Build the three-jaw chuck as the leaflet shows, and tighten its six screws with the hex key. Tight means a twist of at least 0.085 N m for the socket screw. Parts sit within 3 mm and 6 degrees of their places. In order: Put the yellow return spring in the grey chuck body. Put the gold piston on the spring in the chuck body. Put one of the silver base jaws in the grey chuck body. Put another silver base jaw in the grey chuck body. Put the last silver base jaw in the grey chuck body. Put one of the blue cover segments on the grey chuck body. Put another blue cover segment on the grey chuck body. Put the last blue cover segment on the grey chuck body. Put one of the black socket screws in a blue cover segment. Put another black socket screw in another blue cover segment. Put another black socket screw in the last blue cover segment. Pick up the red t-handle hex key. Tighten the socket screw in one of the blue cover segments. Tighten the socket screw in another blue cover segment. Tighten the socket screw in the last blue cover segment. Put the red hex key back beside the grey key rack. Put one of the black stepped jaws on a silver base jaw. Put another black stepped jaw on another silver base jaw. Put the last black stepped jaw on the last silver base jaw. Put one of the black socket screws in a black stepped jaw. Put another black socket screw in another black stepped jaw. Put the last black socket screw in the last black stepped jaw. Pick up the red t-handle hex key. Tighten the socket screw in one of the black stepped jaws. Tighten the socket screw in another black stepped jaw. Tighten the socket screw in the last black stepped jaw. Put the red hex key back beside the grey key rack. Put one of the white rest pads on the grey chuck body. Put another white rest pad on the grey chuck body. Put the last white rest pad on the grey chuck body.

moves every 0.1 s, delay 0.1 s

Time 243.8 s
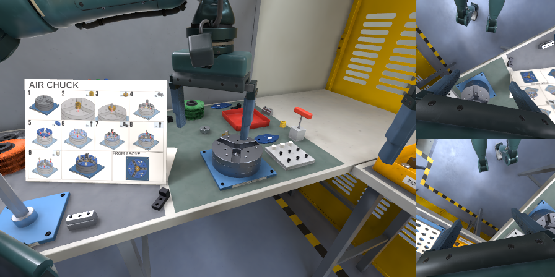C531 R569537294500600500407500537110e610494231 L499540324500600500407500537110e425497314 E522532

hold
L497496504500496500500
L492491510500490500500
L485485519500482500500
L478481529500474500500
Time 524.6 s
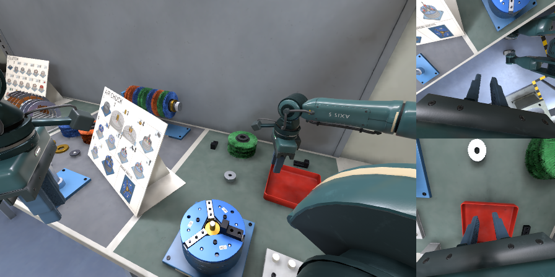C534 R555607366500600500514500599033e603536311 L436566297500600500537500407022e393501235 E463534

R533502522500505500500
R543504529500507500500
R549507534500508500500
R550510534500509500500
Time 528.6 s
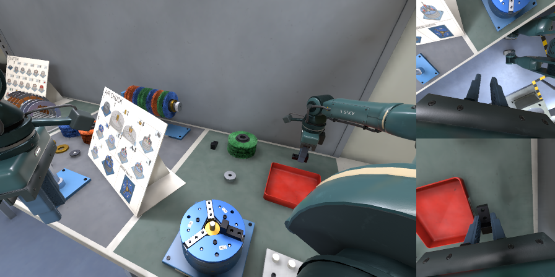C534 R583615384501600500545500589022e600540315 L436566297500600500537500407022e393501235 E463534

R448481463499518500500
R447483463499518500500e505495493
R448485462499518500500e503502497
R448486463499518501500e499505502
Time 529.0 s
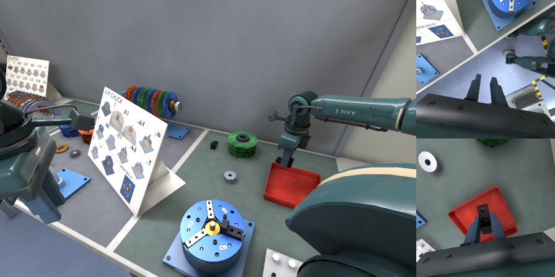C534 R561607369502600500566499575022e603535310 L436566297500600500537500407022e393501236 E463534

R447488463500518501500
R446490463500518500500
R445491462499518500500
R446492463499518500500
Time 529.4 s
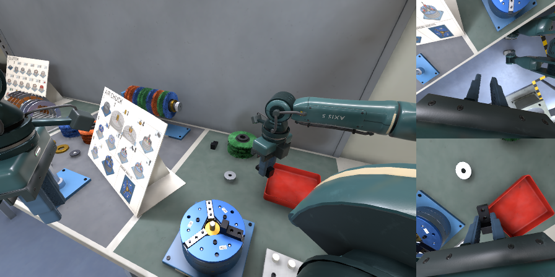C534 R539602354501600500583499555022e602537312 L436566297500600500537500407022e393501236 E463534

R447494463500518500500
R446497462500518500500
R447499463500518501500
R450501466500517501500
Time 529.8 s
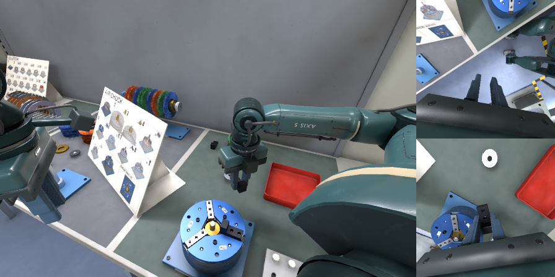C534 R513600336501600500596499529022e587548327 L436566297500600500537500407022e393501235 E463534

R456504469499515500500
R469510478499511500500
R482513488500506500500
R493510496500503501500
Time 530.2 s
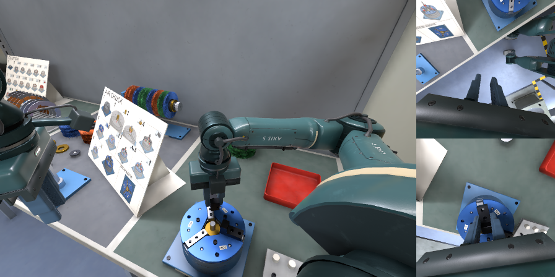C534 R500603327501600499599499514022e575555334 L436566297500600500537500407022e393501235 E463534

hold
hold
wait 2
R500501500
R500503501
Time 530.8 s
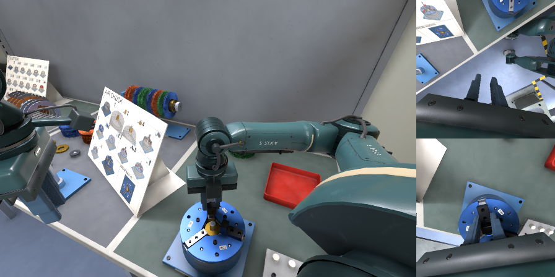C534 R499605326500600499599500513022e573556334 L436566297500600500537500407022e393501235 E463534

R500504501
R500504500
R500504500
R500504500
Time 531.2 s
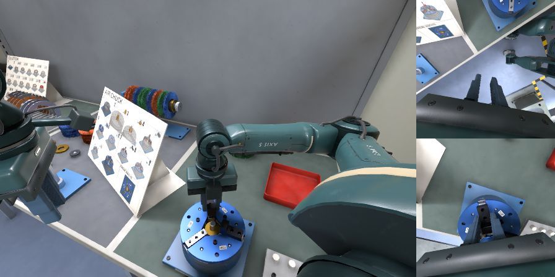C534 R499607326500600499599500513022e573557334 L436566297500600500537500407022e393501235 E463534

R500504500
R500505500
R500504501
hold
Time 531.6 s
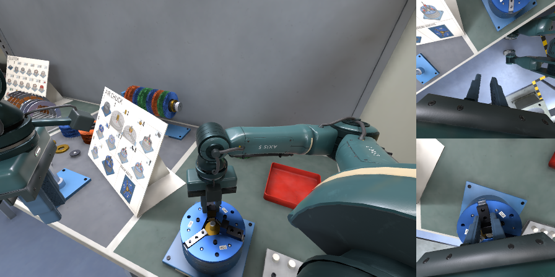C534 R499608326500600499599500512022e573557334 L436566297500600500537500407022e393501236 E463534

hold
hold
R500500500
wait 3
R500500501500500500510
R500500500500500500508
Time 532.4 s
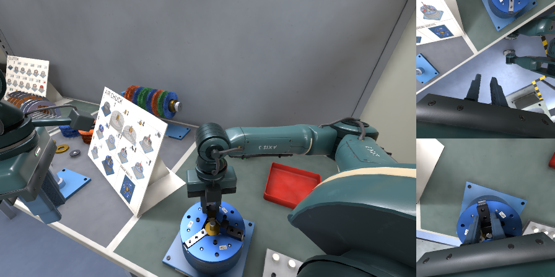C534 R499608327500600500599500513025e573557334 L436566297500600500537500407022e393501235 E463534

R500500500
hold
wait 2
R500498500
R500491500
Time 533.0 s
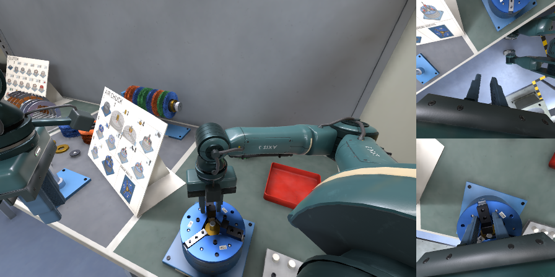C534 R499608326500600499599500513030e573557334 L436566297500600500537500407022e393501235 E463534

R500484500
R501479500
R501479506501501500500
R501484522504503499500
